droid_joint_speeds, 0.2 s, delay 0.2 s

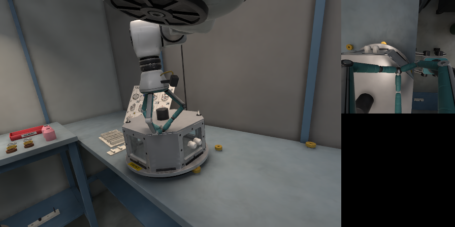R joints 64 56 -68 109 -106 94 79, 461 -224 139, 3 -2 -100, -86 50 -4, 13, tips 0 -11 166, 12 7 167, -12 7 167. Torso joints 422. Base. Camera 170 -572 328, 67 70 -25, 70 -71 -10

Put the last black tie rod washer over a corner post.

[0.03, 0.00, 0.02, 0.01, 0.03, 0.04, 0.01, 0.92, 0.000, -0.025, 0.010, 0.035, 0.020, 0.015, -0.035, 0.015, 0.015, 0.000, 0.000, 0.000, 0.00]
